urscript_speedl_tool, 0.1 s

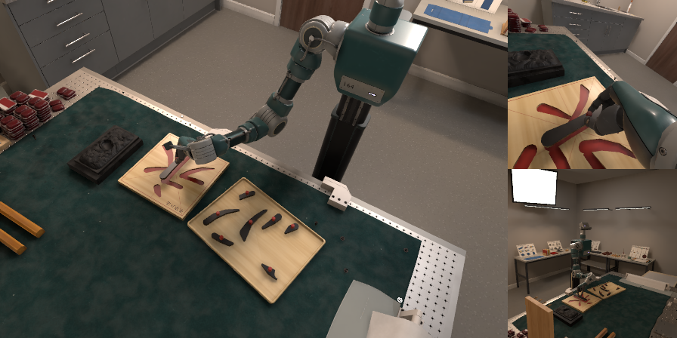R -216 946 781, -41 91 1, -17 -8 98, 0, tips 15 37 124, 16 59 126, 7 45 65, -10 42 58, -22 41 52. Base. Camera 1811, 5 78 62, 100 -7 0

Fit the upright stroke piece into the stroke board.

speedl(in_tool([-0.019, -0.001, 0.028, 0.00, 0.00, 0.00]), a=5)
rq_move(254)
set_thumb([0.000, 0.000, 0.000])
set_index([0.000, 0.000, 0.000])
set_middle([0.000, 0.000, 0.000])
set_ring([0.000, 0.000, 0.000])
set_little([0.000, 0.000, 0.000])
set_base([0.000, 0.000, 0.00])
